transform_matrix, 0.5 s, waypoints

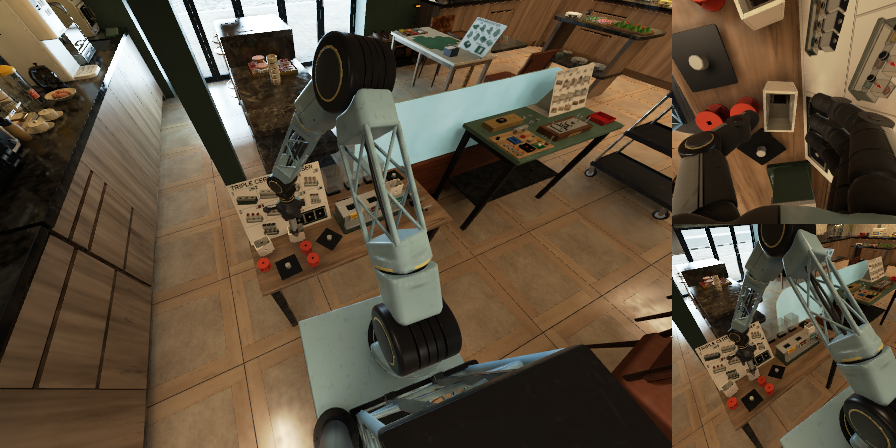R 647 184 118, 3 -1 -100, 100 -5 4, 67, tips 0 -46 176, 30 44 178, 0 44 178, -30 44 178. Base. Camera 11 182 937, 57 -18 -80, -30 -96 0
matrix: 0.054 0.998 0.035 0.647 0.999 -0.053 -0.006 0.184 -0.004 0.035 -0.999 0.118; gripper: 0.067; thumb: 0.000 -0.046 0.176; index: 0.030 0.044 0.178; middle: 0.000 0.044 0.178; ring: -0.030 0.044 0.178
base: 0.000 0.000 0.000

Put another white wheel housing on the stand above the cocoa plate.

matrix: 0.053 0.998 0.038 0.642 0.999 -0.054 0.002 0.183 0.004 0.037 -0.999 0.087; gripper: 0.068; thumb: 0.000 -0.047 0.176; index: 0.030 0.045 0.178; middle: 0.000 0.045 0.178; ring: -0.030 0.045 0.178
